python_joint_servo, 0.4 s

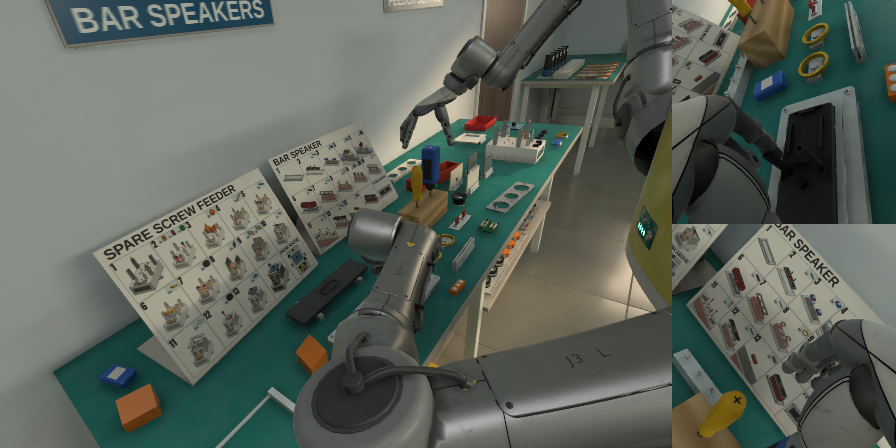R joints -1 147 -34 131 46 0 87, 481 -473 254, 0 0 -100, 100 0 0, 104, tips 9 -10 133, 25 112 135, 7 113 135, -11 113 131. L joints 71 37 -79 116 65 -49 14, 523 -76 58, 2 1 -100, -12 99 1, 63, tips 10 3 134, 16 -103 136, 7 -48 68, -11 -47 60. Torso joints 624. Base. Camera 400 510 565, 32 -81 -49, -95 -30 -11
right.servo_j([-0.022, 2.558, -0.598, 2.294, 0.802, -0.008, 1.526])
right.gripper.move(0.104)
right.move_thumb(0.009, -0.010, 0.133)
right.move_index(0.025, 0.112, 0.135)
right.move_middle(0.007, 0.113, 0.135)
right.move_ring(-0.011, 0.113, 0.131)
left.servo_j([1.232, 0.648, -1.375, 2.033, 1.133, -0.852, 0.242])
left.gripper.move(0.063)
left.move_thumb(0.010, 0.003, 0.134)
left.move_index(0.016, -0.103, 0.136)
left.move_middle(0.007, -0.048, 0.068)
left.move_ring(-0.011, -0.047, 0.060)
torso.move(0.624)
base.move(0.000, 0.000, 0.000)

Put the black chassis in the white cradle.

left.servo_j([1.227, 0.643, -1.378, 2.027, 1.126, -0.849, 0.241])
left.gripper.move(0.048)
left.move_thumb(0.008, -0.010, 0.136)
left.move_index(0.016, -0.091, 0.137)
left.move_ring(-0.011, -0.046, 0.061)
